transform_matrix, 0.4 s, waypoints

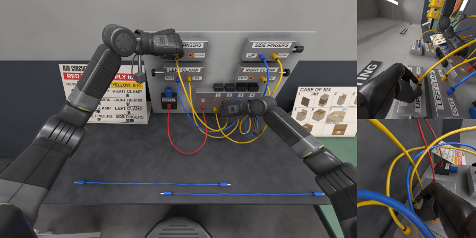R 599 -244 80, 69 -16 -70, 5 98 -18, 3, tips 12 34 124, 16 58 126, 7 45 63, -10 43 56, -22 42 51. L 608 5 367, 71 -24 -66, 1 94 -34, 2, tips 14 -34 124, 16 -57 126, 6 -45 63, -10 -43 56, -22 -42 51. Base. Head 0 48. Camera 71 -1 619, 67 0 -74, 0 -100 0
right matrix: -0.719 0.051 0.693 0.599 -0.088 0.983 -0.163 -0.244 -0.689 -0.178 -0.702 0.080; gripper: 0.003; thumb: 0.012 0.034 0.124; index: 0.016 0.058 0.126; middle: 0.007 0.045 0.063; ring: -0.010 0.043 0.056; little: -0.022 0.042 0.051
left matrix: -0.699 0.010 0.715 0.608 -0.235 0.941 -0.242 0.005 -0.675 -0.337 -0.656 0.367; gripper: 0.002; thumb: 0.014 -0.034 0.124; index: 0.016 -0.057 0.126; middle: 0.006 -0.045 0.063; ring: -0.010 -0.043 0.056; little: -0.022 -0.042 0.051
base: 0.000 0.000 0.000
head: 0.000 0.838

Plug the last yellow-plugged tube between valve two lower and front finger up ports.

right matrix: -0.708 0.027 0.706 0.609 -0.106 0.984 -0.144 -0.244 -0.699 -0.177 -0.693 0.079; gripper: 0.000; thumb: 0.015 0.047 0.120; index: 0.018 0.044 0.121; little: -0.021 0.042 0.051
left matrix: -0.697 0.009 0.717 0.609 -0.235 0.942 -0.241 0.005 -0.678 -0.337 -0.654 0.367; gripper: 0.000; thumb: 0.016 -0.061 0.114; index: 0.021 -0.031 0.113; ring: -0.011 -0.044 0.055; little: -0.021 -0.042 0.051
